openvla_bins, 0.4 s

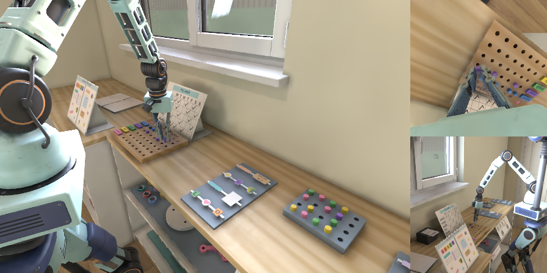R -165 -5 953, 3 82 57, -100 -2 8, 15. Base. Camera 1281, -2 -88 -48

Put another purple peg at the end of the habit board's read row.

128 136 133 128 128 128 16 128 128 128
